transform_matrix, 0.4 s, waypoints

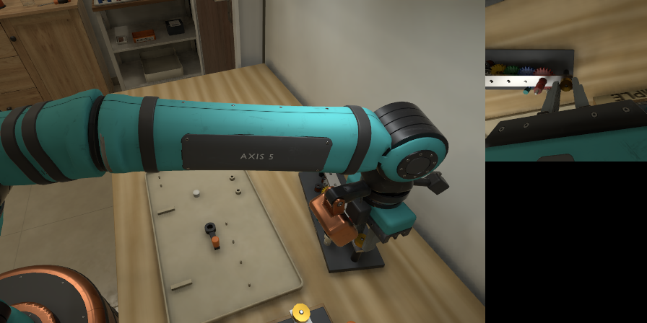R 925 -91 890, 1 0 -100, 14 -99 0, 24. Camera 674 -363 1381, 10 72 -69, 98 -18 -4
matrix: 0.990 0.142 0.005 0.925 0.142 -0.990 -0.002 -0.091 0.005 0.002 -1.000 0.890; gripper: 0.024

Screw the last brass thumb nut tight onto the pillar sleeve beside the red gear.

matrix: 0.991 0.134 0.005 0.925 0.134 -0.991 -0.003 -0.092 0.005 0.003 -1.000 0.888; gripper: 0.039
